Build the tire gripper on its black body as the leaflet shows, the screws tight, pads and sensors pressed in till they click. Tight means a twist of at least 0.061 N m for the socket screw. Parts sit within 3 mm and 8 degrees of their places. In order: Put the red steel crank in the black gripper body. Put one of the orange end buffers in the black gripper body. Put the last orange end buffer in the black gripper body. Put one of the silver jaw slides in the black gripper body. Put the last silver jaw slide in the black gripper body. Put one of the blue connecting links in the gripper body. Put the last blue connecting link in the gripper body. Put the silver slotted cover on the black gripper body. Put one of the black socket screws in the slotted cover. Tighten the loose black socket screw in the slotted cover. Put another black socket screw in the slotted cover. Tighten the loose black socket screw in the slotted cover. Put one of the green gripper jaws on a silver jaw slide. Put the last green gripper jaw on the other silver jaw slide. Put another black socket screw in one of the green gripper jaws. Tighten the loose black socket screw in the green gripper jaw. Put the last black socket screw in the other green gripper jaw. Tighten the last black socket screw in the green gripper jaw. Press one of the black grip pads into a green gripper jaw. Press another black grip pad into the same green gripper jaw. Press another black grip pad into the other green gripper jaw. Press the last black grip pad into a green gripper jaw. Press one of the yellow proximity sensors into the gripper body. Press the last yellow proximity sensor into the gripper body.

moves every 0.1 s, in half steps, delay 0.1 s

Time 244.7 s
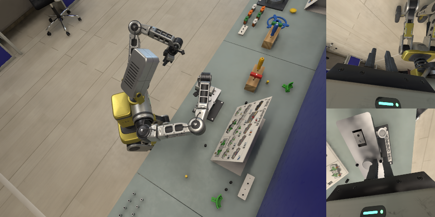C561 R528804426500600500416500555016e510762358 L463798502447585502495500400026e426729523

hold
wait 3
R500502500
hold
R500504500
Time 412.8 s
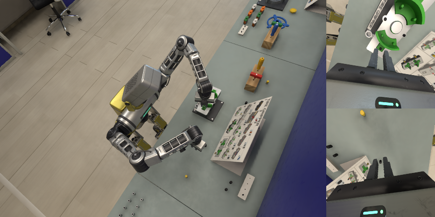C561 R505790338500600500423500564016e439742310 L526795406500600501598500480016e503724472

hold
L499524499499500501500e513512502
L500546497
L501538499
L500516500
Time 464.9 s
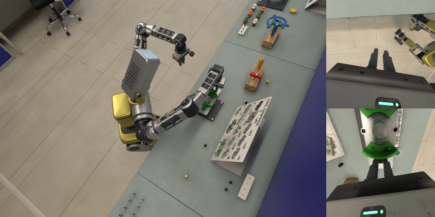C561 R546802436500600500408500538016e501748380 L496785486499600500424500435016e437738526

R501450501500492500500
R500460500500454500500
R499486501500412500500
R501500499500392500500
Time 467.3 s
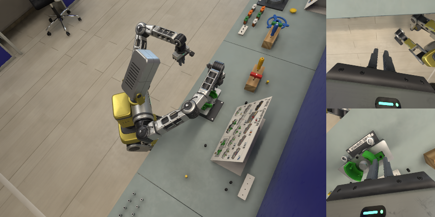C561 R546795436500600500564500577016e503754380 L496785486499600500424500435016e437738526

R500500500500386500500
R500500500500388500500
R499500501500388500500
R500500500500386500500
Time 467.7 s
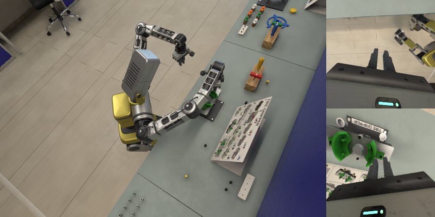C561 R546795437500600500486500599016e504755380 L496785486499600500424500435016e437738526

R501500499500394500500
R500500500500432500500
R500500500
hold
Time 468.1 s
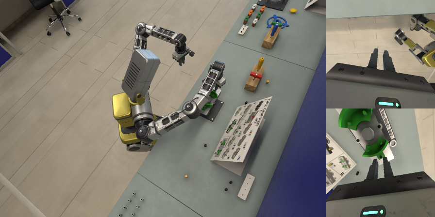C561 R546795436500600500431500573016e504755380 L496785486499600500424500435016e437738526

hold
hold
R500524500
R500544500
R501538501
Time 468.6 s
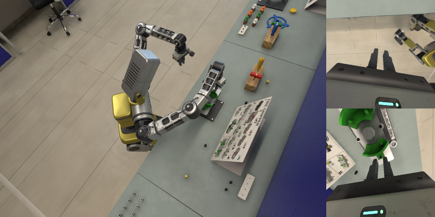C561 R546799436500600500431500573016e505758379 L496785486499600500424500435016e437738526

R501516501
R500504500
hold
hold
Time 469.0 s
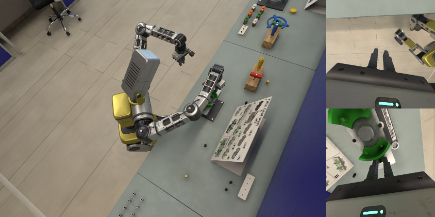C561 R546801437500600500432500573016e506759378 L496785486499600500424500435016e437738526

R499500501499500499484
hold
R500500500
hold
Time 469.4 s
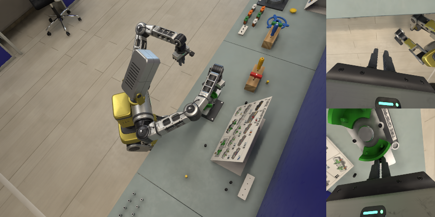C561 R546802437501600499432501573007e506759378 L496785486499600500424500435016e437738526

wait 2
R500500500500546500500
R499500499500592500500
R499500499500612500500
R500500500501614499500
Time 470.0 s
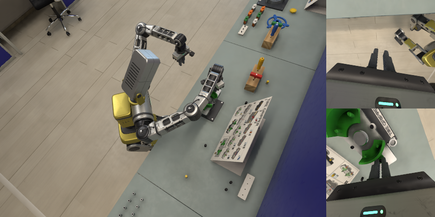C561 R546802436501600499468501595007e506758378 L496785486499600500424500435016e437738526

R500500500501614499500
R500500500501612499500e499490499
R500500500500612500500
R500500500500614500500
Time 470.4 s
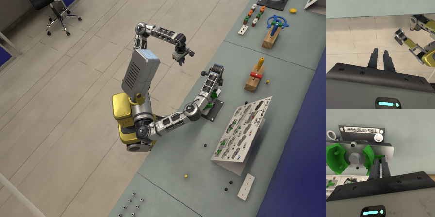C561 R546802436501600499549500587007e505757378 L496785486499600500424500435016e437738526

R500500500501614499500
R500500500501614499500
R500500500501614499500
R500500500500614500500
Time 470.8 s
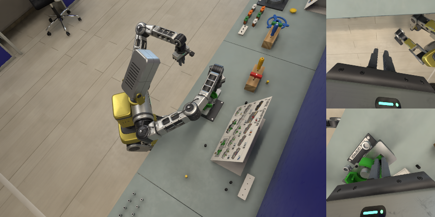C561 R546802436500600500598500521007e505756378 L496785486499600500424500435016e437738526

R501500501500612500500
R501500501501612499500e496488498
R500500500500614497500
R499500499500614500500
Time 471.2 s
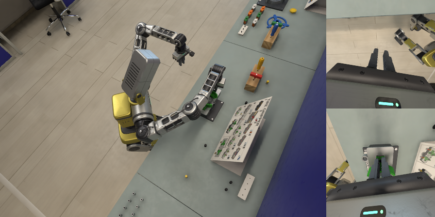C561 R546802436500600500582500442007e504754378 L496785486499600500424500435016e437738526

R500500500500614500500
R500502500500614500500
R500500500500614500500
R500500500500612500500
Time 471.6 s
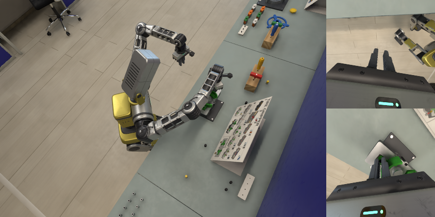C561 R546802436500600500511500401007e504753378 L496785486499600500424500435016e437738526

R500502500500612500500
R500502500499614499500
R500502500500614500500
R500502500500614500500e493486504
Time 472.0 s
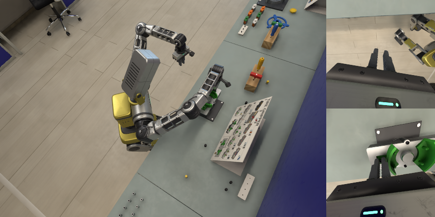C561 R546802436501600500434500425007e503751379 L496785486499600500424500435016e437738526

R500502500500614500500
R500502500500612500500
R500502500500612500500
R500502500500606500500
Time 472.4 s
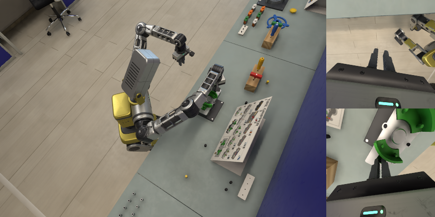C561 R546802436501600500400501499007e502749380 L496785486499600500424500435016e437737526

R500502500500568500500
hold
hold
hold
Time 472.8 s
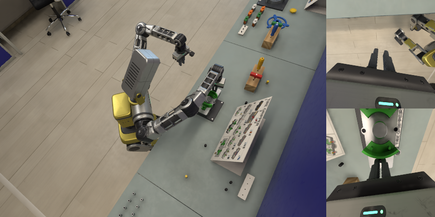C561 R546802436501600500408501539007e501748380 L496785486499600500424500435016e437738526

R500502500500500500514
R500502500500500500509
R500500500
hold
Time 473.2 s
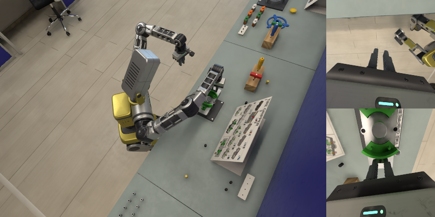C561 R546802437501600500408501539016e501748380 L496785486499600500424500435016e437738526

R500484500
R500460500
R500454500500474500500
R500474500499430501500
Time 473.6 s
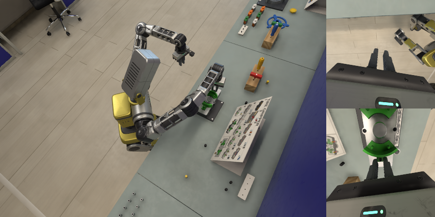C561 R546797436501600500407501537016e500746381 L496785486499600500424500435016e437737526

R500494500499398501500
R500502500500388500500
R499502499500386500500
R500502500500386500500
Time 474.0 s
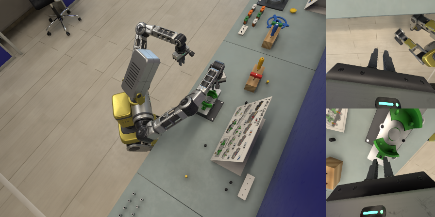C561 R546795436501600500406500465016e501748380 L496785486499600500424500435016e437737526

R500500500500388500500
R500500500500388500500
R500500500499386501500
R500500500499386501500
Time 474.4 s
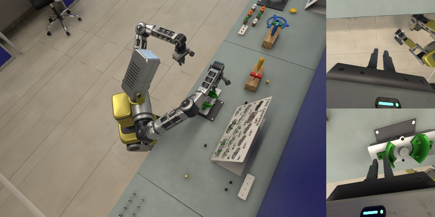C561 R546795436500600500463500407016e502750380 L496785486499600500424500435016e437737526

R501500501500386500500
R500500500500386500500
R500500500500388500500
R500500500500388500500
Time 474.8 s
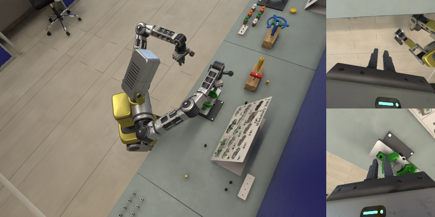C561 R546795436500600500544500410016e503751380 L496785486499600500424500435016e437737526

R500500500500386500500
R500500500500386500500
R500500500500386500500
R500500500500386500500
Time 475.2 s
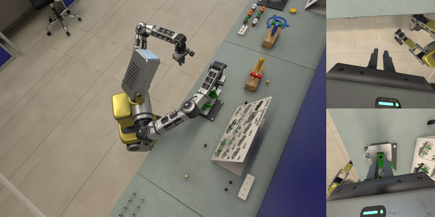C561 R546795436500600500596500473016e503753380 L496785486499600500424500435016e437737526

R500500500499386501500
R500500500499388501500e497500503
R499500501500388500500
R500500500500386500500
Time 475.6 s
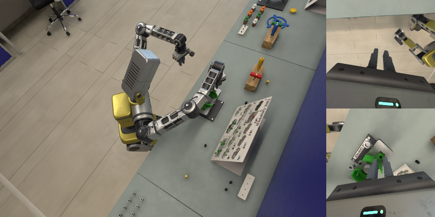C561 R546795436500600499585500553016e503753380 L496785486499600500424500435016e437738526

R500500500500386500500
R500500500500386500500
R500500500500386500500
R500502500499386501500
